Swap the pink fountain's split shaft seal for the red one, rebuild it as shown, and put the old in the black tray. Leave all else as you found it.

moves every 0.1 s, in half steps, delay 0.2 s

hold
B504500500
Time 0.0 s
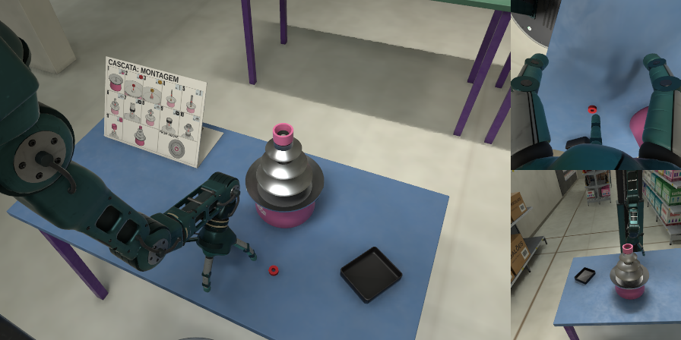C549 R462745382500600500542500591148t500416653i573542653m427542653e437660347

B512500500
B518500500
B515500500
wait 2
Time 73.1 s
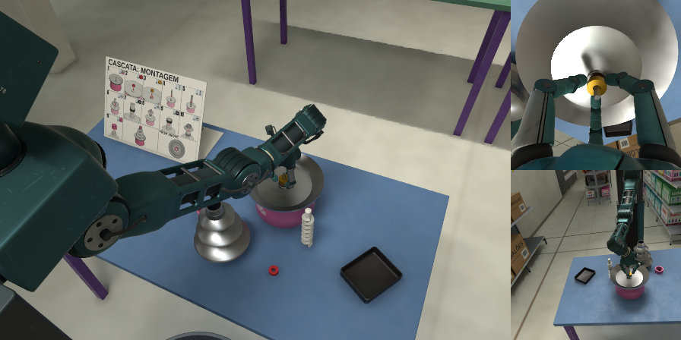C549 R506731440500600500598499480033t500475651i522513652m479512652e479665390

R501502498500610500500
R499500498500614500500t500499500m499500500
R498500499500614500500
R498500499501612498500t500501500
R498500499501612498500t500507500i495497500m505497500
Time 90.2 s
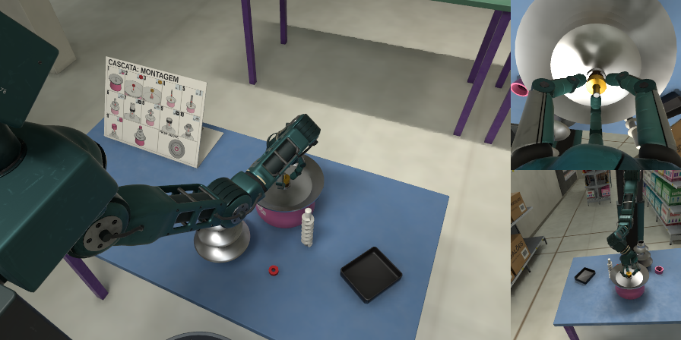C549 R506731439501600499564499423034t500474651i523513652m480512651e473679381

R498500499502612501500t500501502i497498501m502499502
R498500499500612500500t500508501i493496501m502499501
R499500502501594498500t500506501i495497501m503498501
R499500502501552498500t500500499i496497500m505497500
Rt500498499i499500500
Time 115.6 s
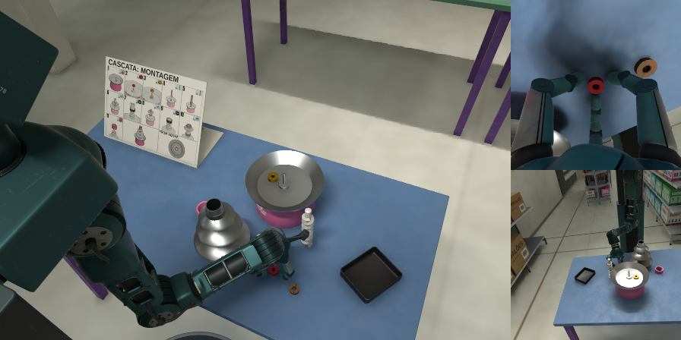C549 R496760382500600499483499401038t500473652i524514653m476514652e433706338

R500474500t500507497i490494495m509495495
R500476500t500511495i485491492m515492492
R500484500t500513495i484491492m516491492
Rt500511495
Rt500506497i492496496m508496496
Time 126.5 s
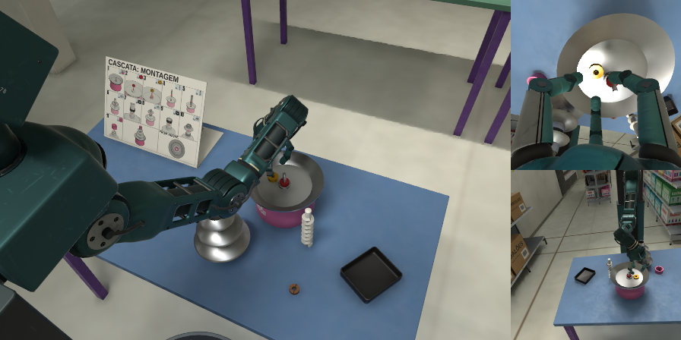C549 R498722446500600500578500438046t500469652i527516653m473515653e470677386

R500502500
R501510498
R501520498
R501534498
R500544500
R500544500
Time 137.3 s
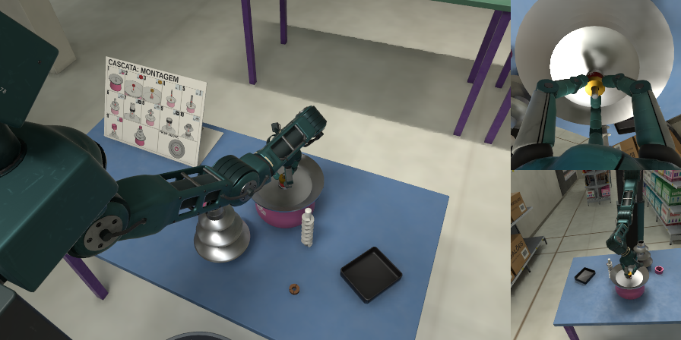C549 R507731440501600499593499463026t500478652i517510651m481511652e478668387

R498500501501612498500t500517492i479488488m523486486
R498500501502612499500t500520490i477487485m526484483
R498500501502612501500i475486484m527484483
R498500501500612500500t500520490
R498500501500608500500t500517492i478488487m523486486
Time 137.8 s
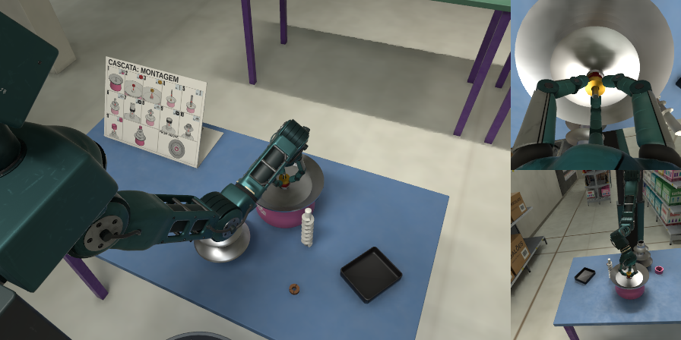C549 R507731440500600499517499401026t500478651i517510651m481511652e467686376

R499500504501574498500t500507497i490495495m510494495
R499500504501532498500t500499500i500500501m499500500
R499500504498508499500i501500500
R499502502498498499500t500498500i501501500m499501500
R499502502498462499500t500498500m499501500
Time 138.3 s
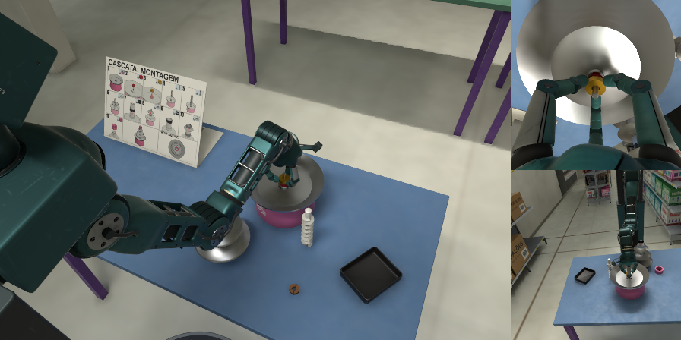C549 R507731440500600500454500411028t500478651i518511651m480511652e459691374

R500502500498418499500t500495500i503502499m496502500
R500500500500394500500i504503500
R502500501499388502500t500496501i505503500m496502500
R502500501499386502500
R502500501499388502500t500498501i502501501
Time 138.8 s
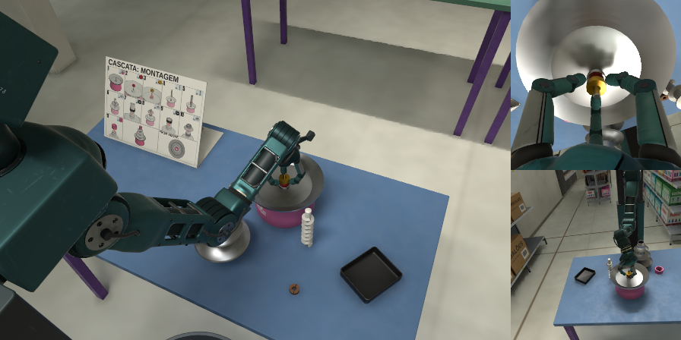C549 R506731440501600499512499401038t500473651i523513651m476514652e464688375

R500500500500388500500
R500498500500390500500t500502500m501500500
R500498500499402502500t500505500i495497500m506497500
R502498501499418502500i491495500m509495500
R500500500500428500500t500505500i494497500m504498500
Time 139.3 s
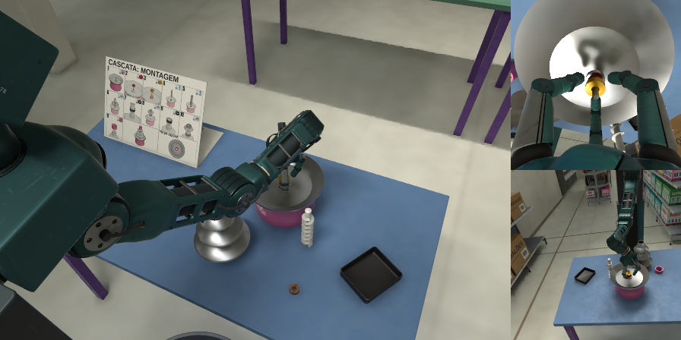C549 R507731440502600499587498450043t500471653i526515653m474515652e475674384

R498500499500448500500t500502500i495497500m504498500
R498498499500476500500t500505498i495497497m506497497
Rt500513494i484491491m518490491
Rt500521490i475485484m527484483
Rt500516493i480489489m521488488
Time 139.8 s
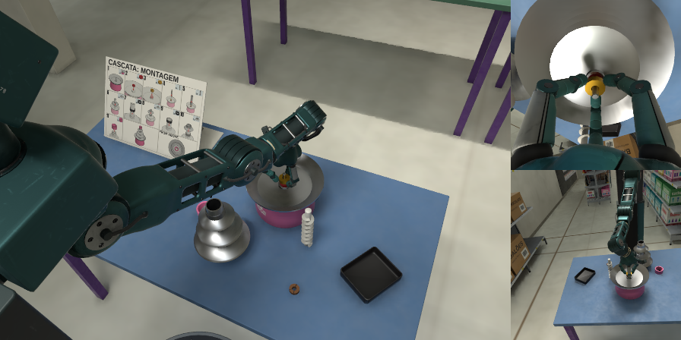C549 R507731440501600500600499503029t500477652i519511652m480511652e480658393

Ri481489490
R499498502500500500500
R501496502
Rt500514493
Rt500516492i480489488m522488487
Rt500518491i478488486m524486485
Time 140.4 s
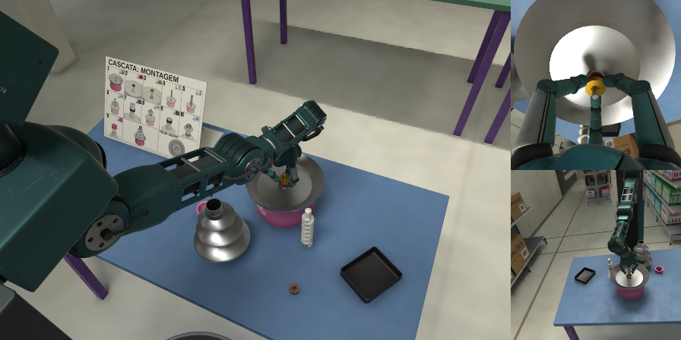C549 R507731440501600500600499503026t500478652i518510652m481511652e481657393

Rt500520490i475486484m527485483
R501496502500506500500t500521489i474486483m528484481
R501496502500530500500
R501496502500556500500i474486483
R500494500502568499500
R500496500502584499500
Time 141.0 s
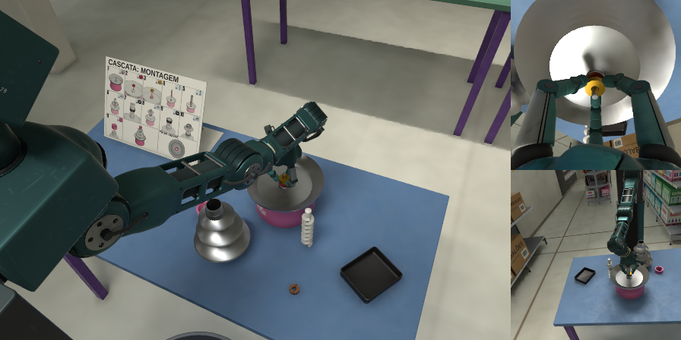C549 R507731440501600499599499488026t500478651i517510651m481511652e480660392

R500496500501600498500t500520490i476487484m527485482
R499496502500610500500t500515493i481490489m522488487
R499496502502612501500t500517492i478488487m524486485
R499496502502612499500t500520490i475487484m527485482
R499496502501612498500t500521489i474486483m528484481
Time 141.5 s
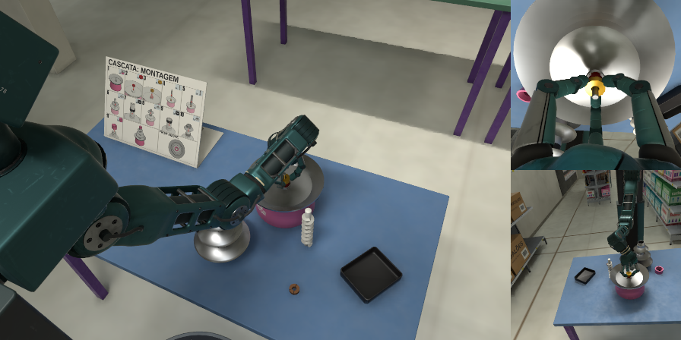C549 R507731440501600498564498423026t500478651i517510651m481511652e472680380

R499496502501612498500i474486483
R499496504501608498500t500518491i477488486m525486484
R499496504501576498500t500507497i490495495m511494495
R499496504501534498500t500499500i499500500m499500500
Rt500498500i501500500
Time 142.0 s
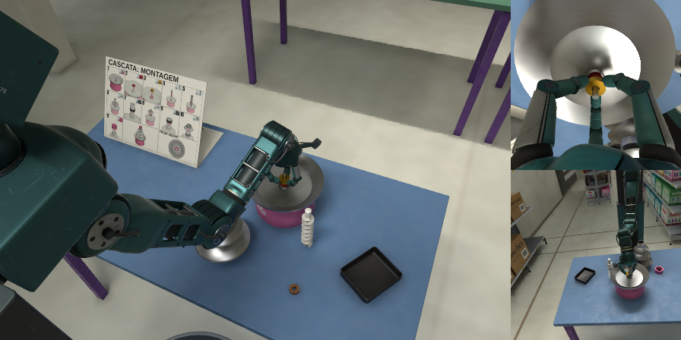C549 R507731440499600499460499408026t500479651i518510652m481511652e461690374

R501496502501498498500t500498500i501500500m499501500
R500500500498462499500t500497500i500500499m499501499
R501502498498418501500t500495500i502501499m496502499
R501502498498394499500t500496501i504503499m495503500
R501502498500388500500t500496501i505503500
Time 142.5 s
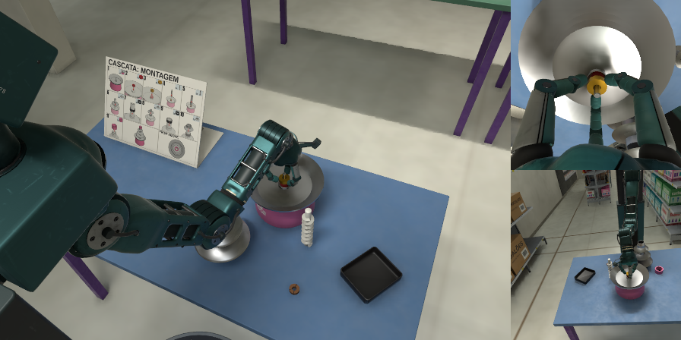C549 R506730440500600499471499404033t500475651i521512652m479512652e460690375

R500502500499386502500
R502500501499386502500i502501500
R500500500499386502500
R500498500499388502500t500501500i499500500m501499500
R499498502500400500500t500507500i494497500m506497500
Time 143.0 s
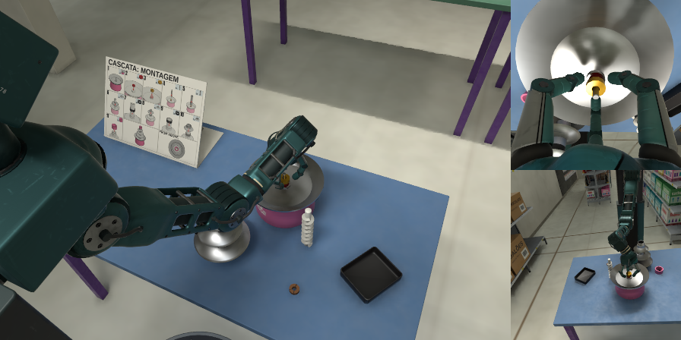C549 R507731440501600499568499426043t500471652i526515652m474515652e471681380

R499498502500416500500i493496500m507496500
R500500500500426500500t500505498i494497498m507496498
R498498499499450502500t500512495i485491493m516491492
Rt500521490i477487486m525486485
Rt500521490i478487486m525485484
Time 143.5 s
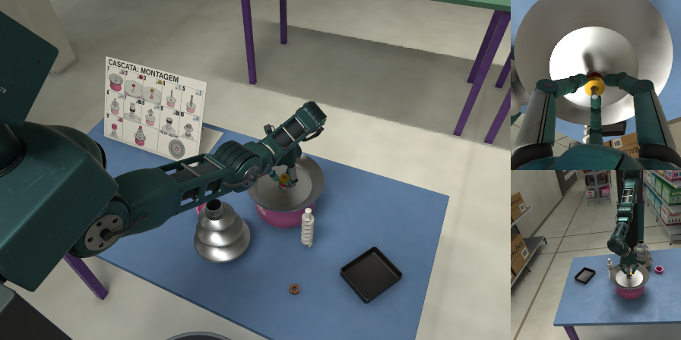C549 R507731440501600500600499499031t500476652i520511651m479512652e480661391

Rt500514494i485492492m518489490
Ri485491492
R502498501501524498500t500514493m519489489
R502498501501554498500t500515493i484490491m520488489
R502498501500572500500t500518492i481489489m522487487
R502498501502588501500t500520490i479487487m525485485
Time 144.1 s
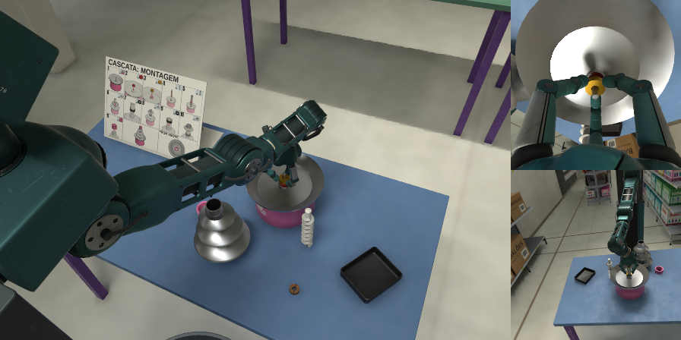C549 R507731440501600500600499496027t500478651i517510650m481511651e480660392

R500498500502602499500i478487486m525485484
R500498500501610498500m526485484
R500498500500612500500
R500498500500612500500
R499498502501612498500
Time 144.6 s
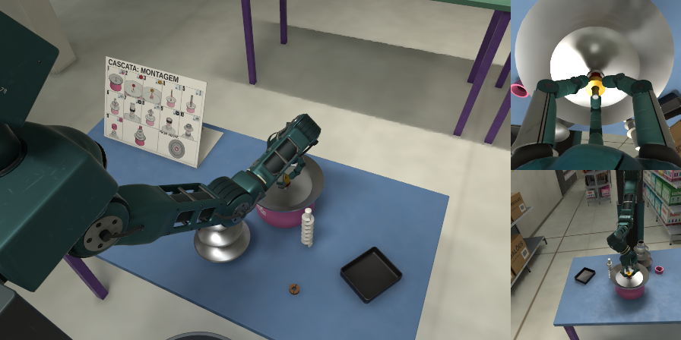C549 R507731440501600499564499423026t500479651i517510650m481511651e472680380

R498498501501612498500
R499498502502608499500t500517492i481489489m522487487
R499498504502576499500t500507497i491495496m510494496
R499498504501532498500t500499500i499500500m500500501
R499498504498508499500t500498500i501500500m499501500
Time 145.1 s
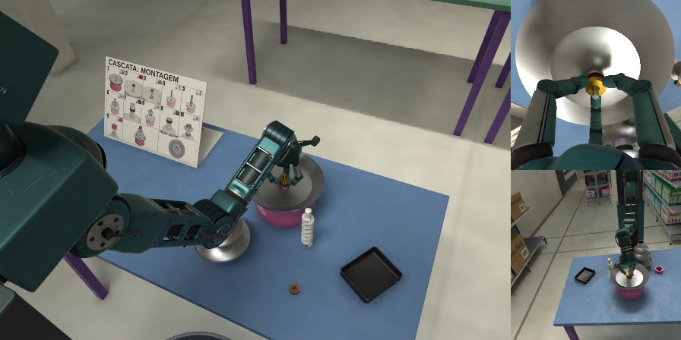C549 R507731440499600499467499406026t500479651i517510650m480511651e461690374

R499498504498498501500t500498500
R499502502498462501500t500498500i501500499m499501499
R498502499500418500500t500497500i501501499m498501499
R499500498500394500500m497502500
R501500498499388502500t500498500i500500499m498501500
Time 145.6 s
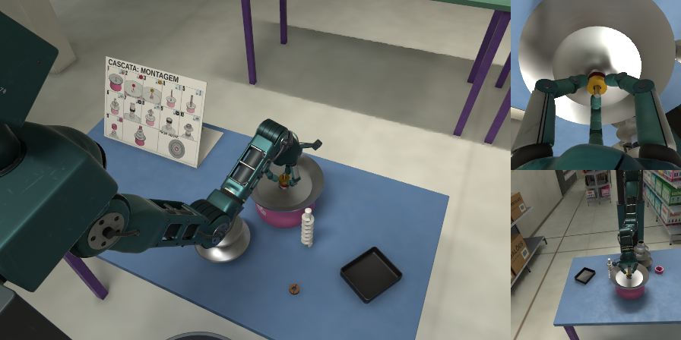C549 R507730440500600499463499407032t500477651i521512651m478512652e460690375

R502500501499388502500t500498500
R502500501499386502500t500497500i502501501m499501500
R500500500500386500500t500497501i503502502m499501501
R500500500502390501500t500499501m500500501
R499500502499402502500t500506501i497498502m505497501
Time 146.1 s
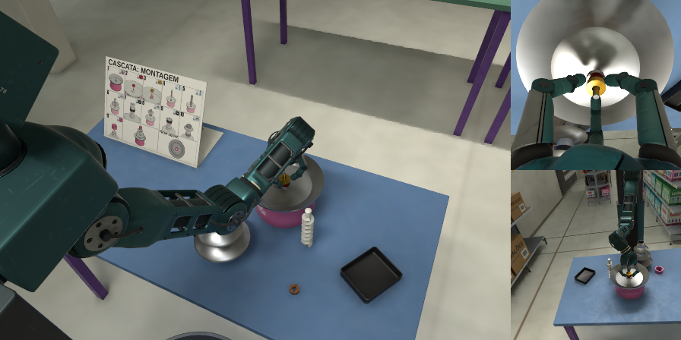C549 R507731440501600499560498420037t500473651i522512650m476514652e471681380

R499498502499416502500t500505501i497498501m504498500
R500498500500426500500t500500501i500500501m501500500
R498500499500450500500t500501500i497498500m501500500
R498498499500478500500t500505498i495497498m505497498
Rt500515494i483490492m517490492
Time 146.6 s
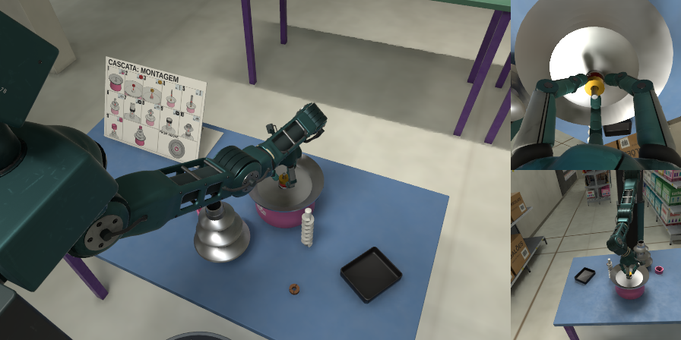C549 R507731440501600500600499493034t500475653i521512653m478513653e480662391

Rt500521490i475486485m526485485
Rt500516493i482489490m521488489
hold
R502500501500510500500
R502500501500536500500
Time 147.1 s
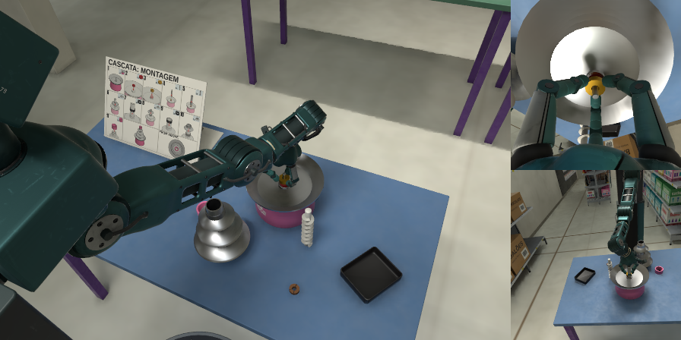C549 R506731440501600500600499503026t500478652i517510651m480511652e480658393

R500500500500560500500t500516493i482490490m520488489
R500500500500574500500t500519491i479488487m524486486
R500500500500590500500t500517492i481489489m521488488
R500500500500604500500t500515493i483490490m520488489
R500500500500612500500t500516492i482489489m521488488
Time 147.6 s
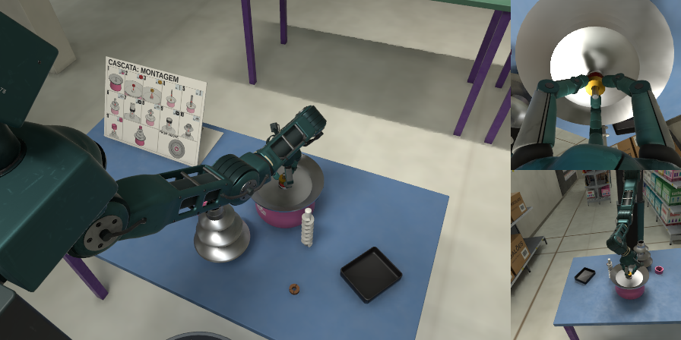C549 R507731440501600500594499466026t500478652i517510651m480511652e477670387

R500500500500612500500t500519491i479488487m524486486
R498500499501612498500t500521490i476486485m526485484
R498498499501612498500t500522489i475486483m528484482
R498498501500612500500t500521489
R499500502502600501500t500515493i482489490m520488489
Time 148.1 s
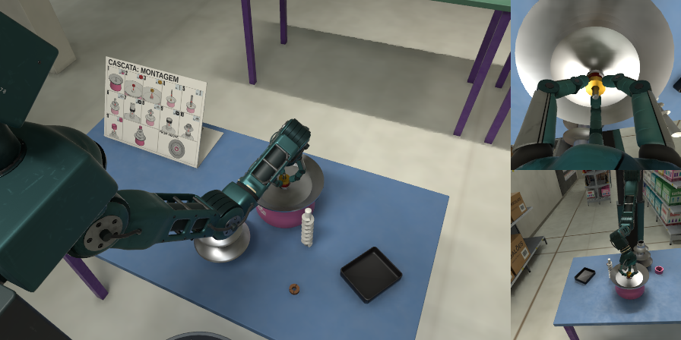C549 R507731440500600498521498402026t500479652i517510651m480511652e466686376

R499498502501562498500t500504499i494497498m506496498
R499500504501522498500t500499500i501500500m499500500
Rt500498500
R499500502498490499500i501500499m499501499
R498502501498450499500t500497500i501500500m499501500
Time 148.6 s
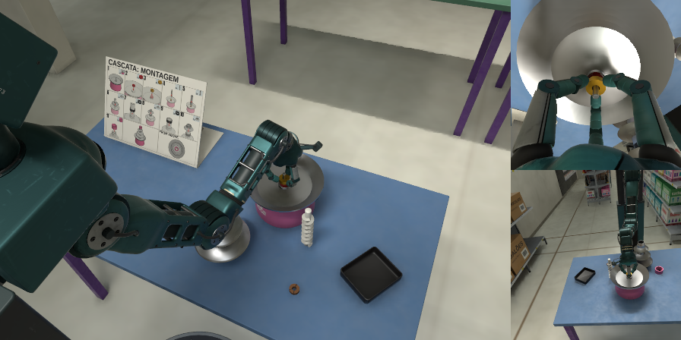C549 R507731440500600500454500411028t500478652i519511652m479512652e459691375

R500502500498410501500t500495500i504502500m496502500
R500500500499390502500t500495500i505503500
R500500500499386502500t500496500i505503500
R500500500500388500500i503502500
R500500500502388501500
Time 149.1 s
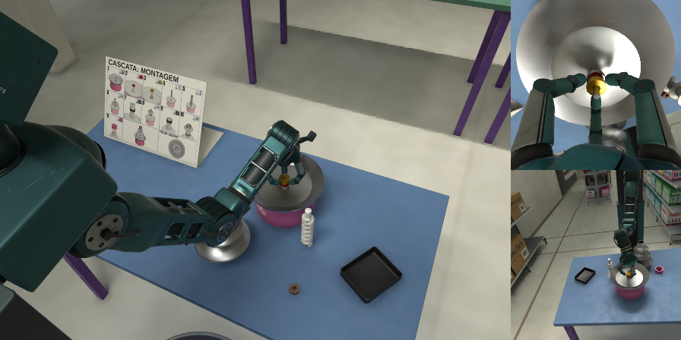C549 R507731440500600499507499400038t500473652i523513652m476514652e465688376

R500500500499388502500t500499500
R502500501499392502500t500502500i498499500m503499500
R502498501499408502500t500508500i493496500m507496500
R500498500500424500500t500501500i499499500m501499500
R499500502500434500500t500506498i491495497m509495496
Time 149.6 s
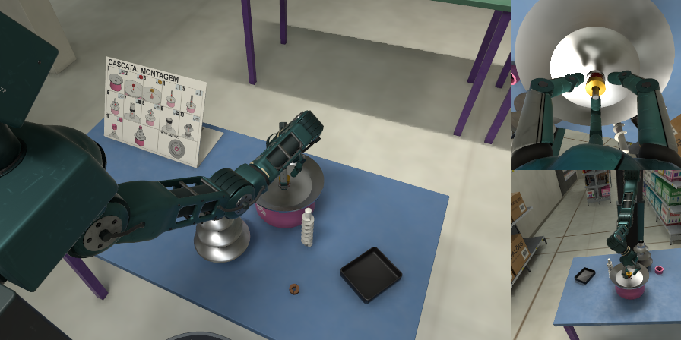C549 R507731440501600500589499455042t500471652i526515652m475515652e476672385

R498500499500454500500t500514494i481489491m519489490
R498498499500480500500t500523489i472484483m529483482
Rt500521490i478487486m526485484
Rt500514494i486492492m519489490
Rm518489491
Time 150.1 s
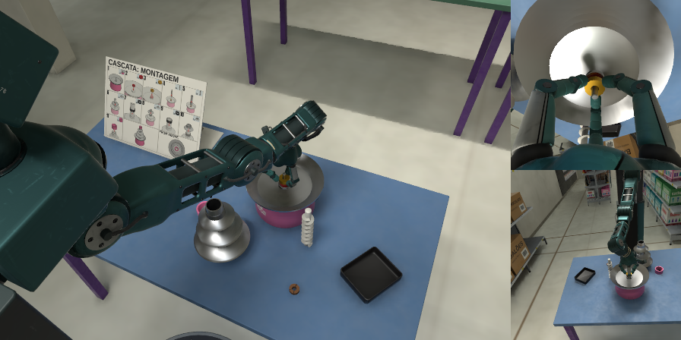C549 R507731440501600500600499503027t500477651i517510650m481511651e480658393

hold
Ri485492492
R500500500
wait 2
R500500500500526500500
R500500500500554500500
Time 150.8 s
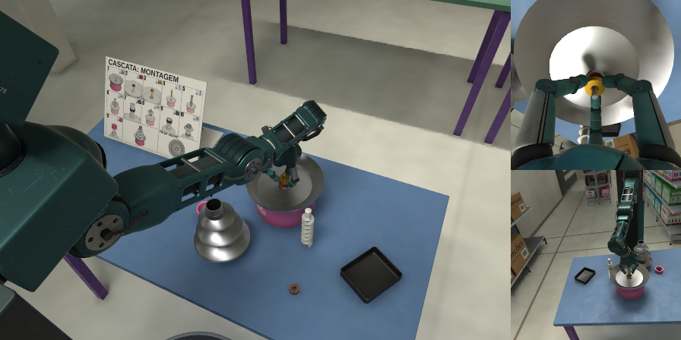C549 R507731440501600500600499503027t500477651i517510650m481511651e481657393

R500500500500566500500t500515494i484491492m520488489
R500500500500578500500t500517492i481489489m523486487
R500500500502596501500t500514494i485492492m519489490
R498500499502608501500
R498500501500610500500t500515493i484491491m520488489
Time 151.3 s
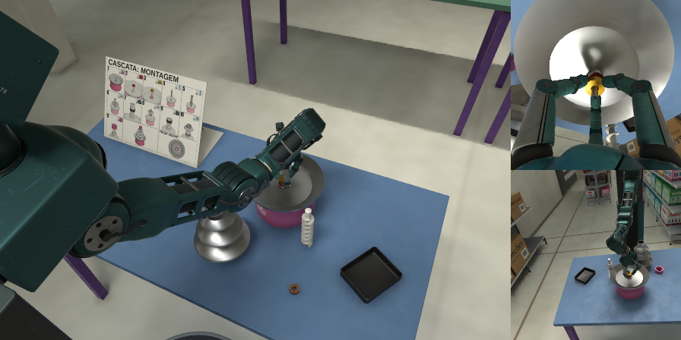C549 R507731440501600499586499449026t500477651i517510650m481511651e477671386

R498502501500612500500t500517492i481489489m523486487
R498502501501612498500t500519491i478488487m525485485
R498500501501612498500t500520490i477487485m527484483
R497502503501612498500t500519490i478488486m525485484
R499500504501584498500t500509496i489494495m513492494
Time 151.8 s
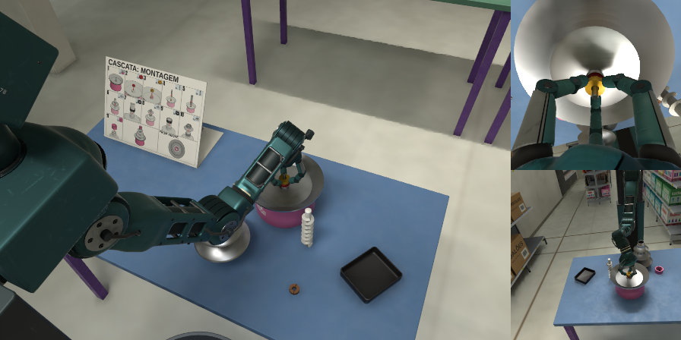C549 R507731440500600499501499400026t500478651i517510650m481511651e465687375

R499500504501540498500t500499500i499500500m500500501
Ri501500500m499501500
R499502504t500498500i501500500m499501500
R499502504498470499500t500498500i501500499m499501499
R499502502498426501500t500496500i501500499m498501499
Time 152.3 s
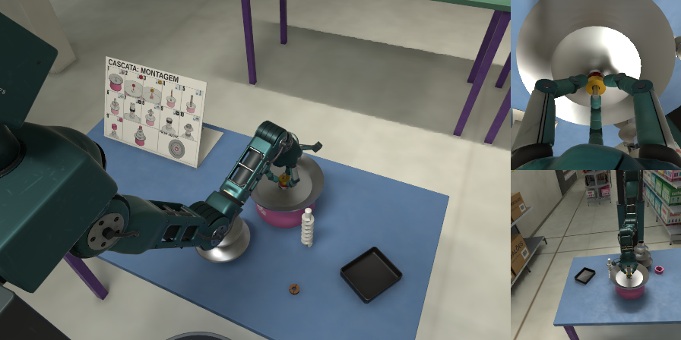C549 R507731440500600500453500412030t500477651i520511651m479512652e459691374

R500502500498398501500t500498500m498501500
R502500501500388500500
R502500501502386501500
R502498501502386501500
R500498500500388500500i501500500m499501500
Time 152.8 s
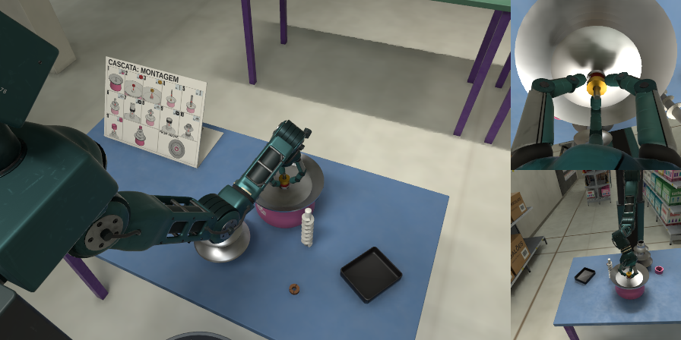C549 R506731440501600499528499404035t500474651i521512650m477513652e466687376

R502500501500390500500t500497501i504502502m499501501
R502500501499400502500t500503502i499499503m503498501
R500498500499416502500t500507501i495497502m503498501
R500498500500428500500t500504501i497498501m504498500
R500500500500444500500t500503500i495497500m505497500
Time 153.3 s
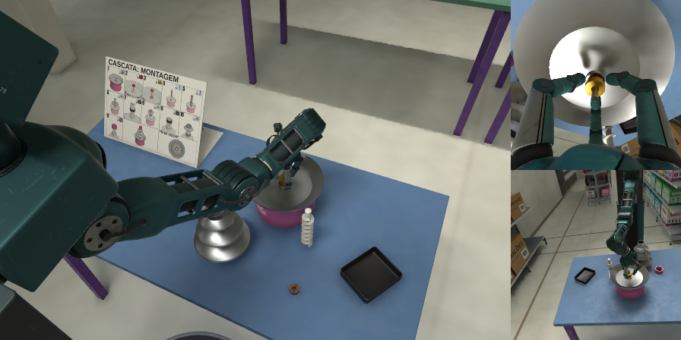C549 R507731440501600500595499470036t500474652i523513652m477513653e477671386

R500498500500468500500t500507497i492495496m510494496
Rt500517492i481489489m520488489
R500500500t500521489i477487485m525486484
Rt500521490
R500498500498512499500i478487486m524486485
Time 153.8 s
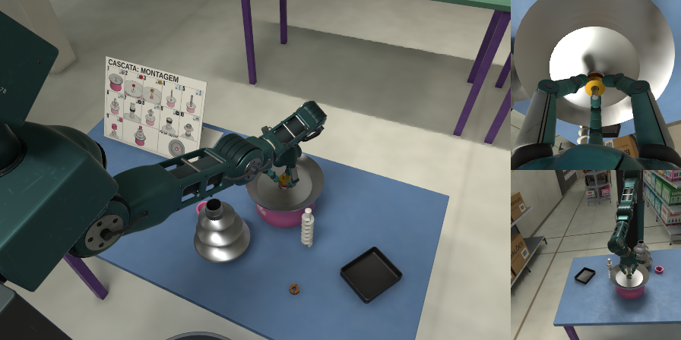C549 R507731440501600501600499503027t500478652i517510652m480511653e481658393

R502498501498536499500t500520490
R500498500500558500500
R501498498502570501500i478487486
R501498498502586501500t500521489i476486485m526485484
R500498500500602500500
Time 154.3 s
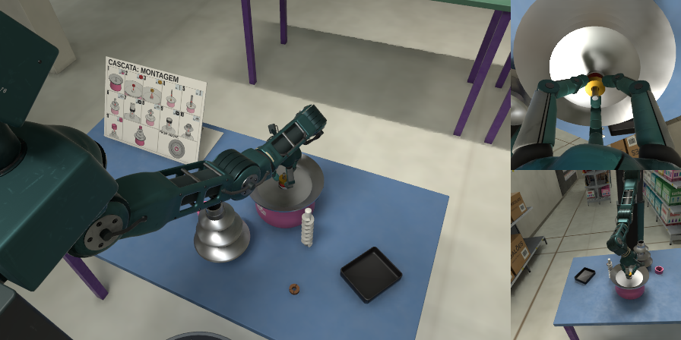C549 R507731440501600499596499473026t500478652i517510652m481511652e479665389

R500498500501610498500t500523488i475485483m528484482
R498498499501612498500
R498498499500612500500i475485483
R498498501500612500500i474485483
R498498501501612498500
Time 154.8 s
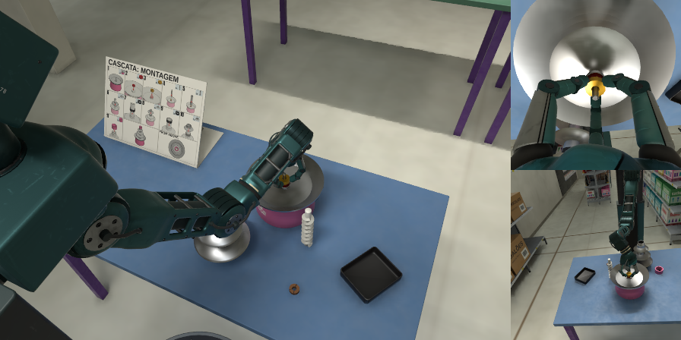C549 R507731440500600499533499406026t500479652i517510652m481511652e469684378

R498498501501604498500t500517492i480488488m522487487
R499498504501566498500t500506498i493496497m508495497
R499498504500526500500t500499500i501500500m499500500
R499498504500506500500t500498500
R499500502500494500500t500498500i501500500m499501500
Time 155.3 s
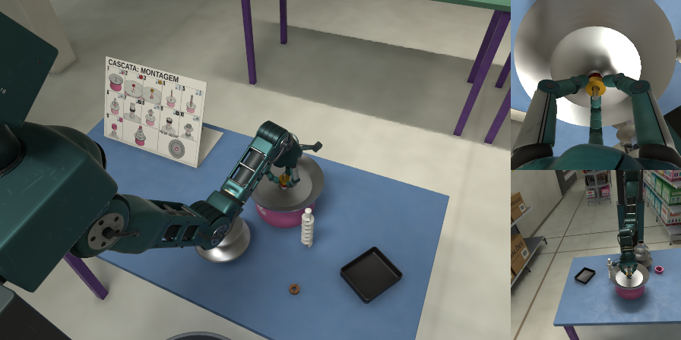C549 R507731440500600499455499411027t500478652i518511652m480511653e460691374

R500500500498454499500t500497499i501500499m499501499
R498502499498410499500t500494500i504502499m496503499
R500500500500390500500i506503500
R501500498500388500500i506503500m496502500
R502500499499388502500i503502501
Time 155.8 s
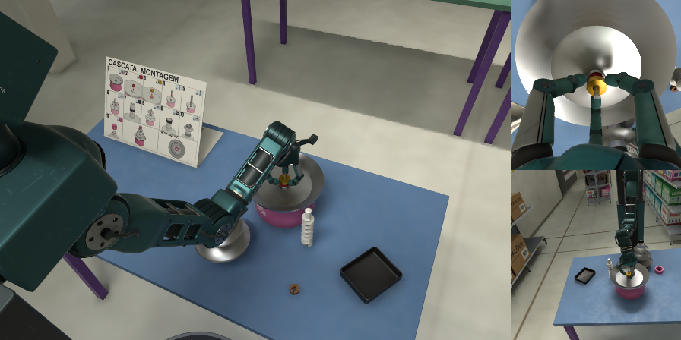C549 R506731440500600499495499400037t500473652i522513652m477513652e462689375

R500500500499388502500
R502498501499388502500
R502500501500390500500t500502501i498499500m501499501
R499498502499404502500t500507501i493496500m506496501
R499498502499420502500t500503500i498499499m502499500
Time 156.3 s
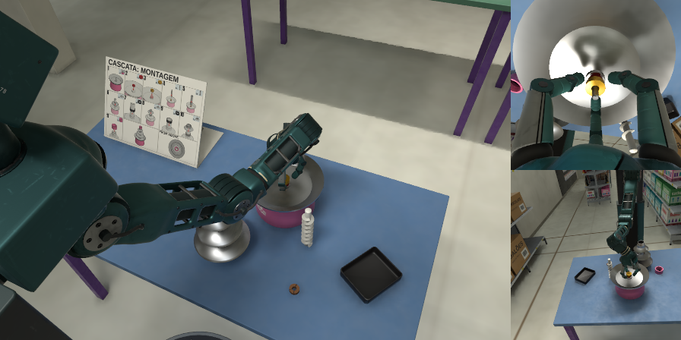C549 R507731440501600499577499437043t500471652i526515653m474515652e474677382

R500498500500432500500t500507497i489494496m510494496
R498500499500454500500t500501500i497498500m503498500
Rt500500501m503498501
R500498500500496500500t500503499i499499500m504498499
Rt500512495i487492493m515491492
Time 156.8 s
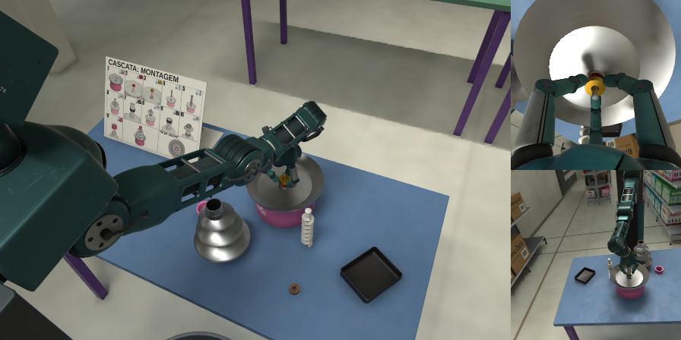C549 R507731440501600500600499503031t500476652i519511652m479512652e481658393

R500500500500502500500t500515493i484491491m517490490
R500500500500524500500t500511495i487493493m514492492
R500500500500550500500t500513494i485491492m516491491
R500498500500564500500t500515493i482490490m519489489
R500498500500576500500t500514494i484491491m518490490
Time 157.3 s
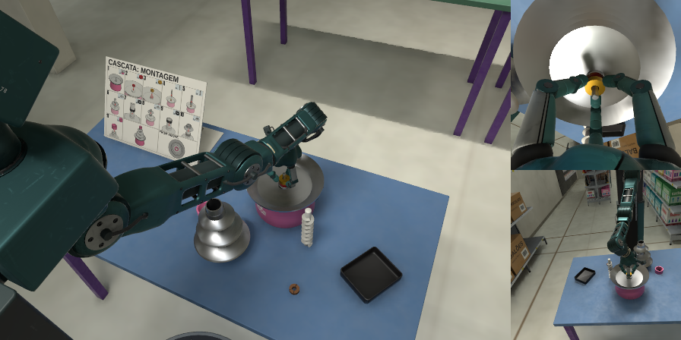C549 R507731440501600500600499491027t500477652i518510651m481511652e480660392

R500500500500596500500
R500500500501608498500
R499500502501610498500t500516492i481489489m521488488
R499500502502612501500t500518491i479488487m523487486
R499500502502612501500t500520490i476486485m526485483
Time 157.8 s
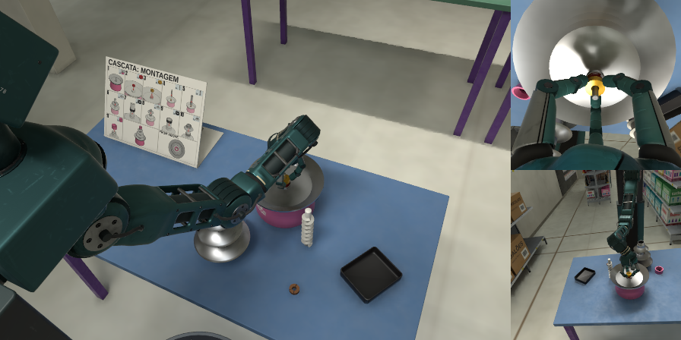C549 R507731440501600499561498421027t500478651i518510651m481511652e473679381

R499498502501612498500
R499498502499612498500
R499498504501588498500t500510496i487493494m514492493
R499498504501544498500t500499500i499500500m500500501
Ri501500500m499500500
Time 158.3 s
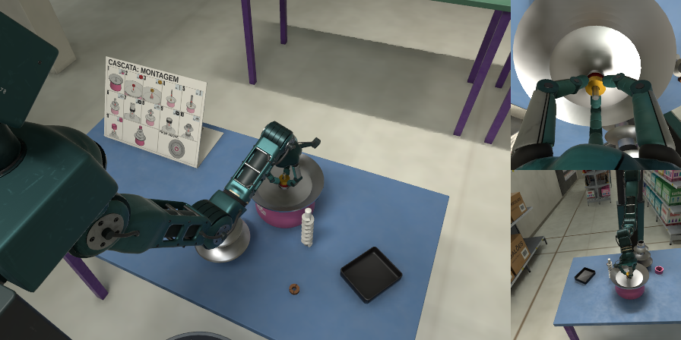C549 R507731440499600499464499407026t500479651i518510651m481511651e461690374

R499500502500502500500t500498500m499501500
R499500502500476500500t500498500i501500499m499501499
R500502500498430499500t500497500i501501499m498501499
R502502499498398499500i501501499m497502500
R502500499500388500500m498501500
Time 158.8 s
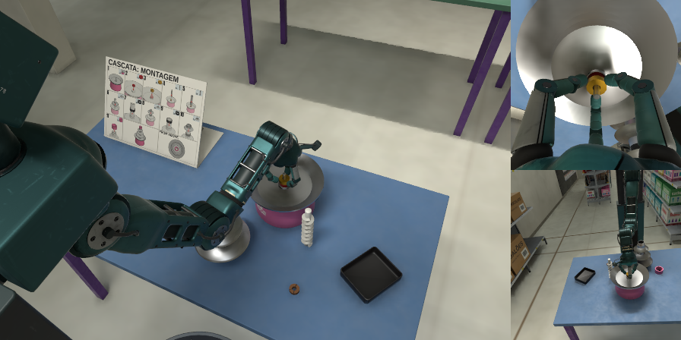C549 R506731440500600500466500406032t500476651i521512652m479512652e460691374

R500500500499388502500t500499500i502501500m498501500
R500500500499388502500t500498501i503502501m498501501
R500500500499388502500t500497501
R500500500500388500500m498501501
R500498500500396500500t500504500i497498501m504498500
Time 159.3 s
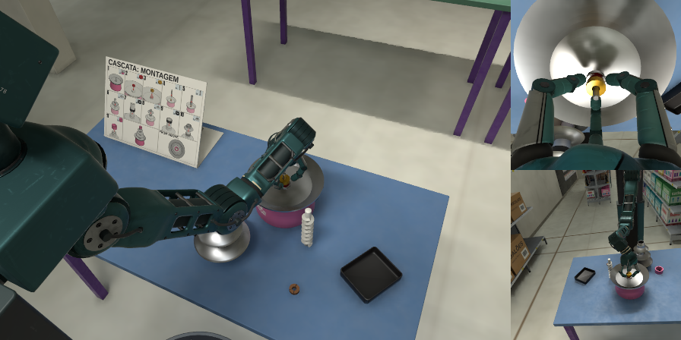C549 R507731440501600499563499422038t500473652i523514651m476514652e470682379

R499498502499414502500i492496501
R501498502499428502500
R500498500500442500500t500504500i496498500m504498500
R498498499500466500500t500501500i498499499m502499499
R499500498t500511496i488493493m513492494
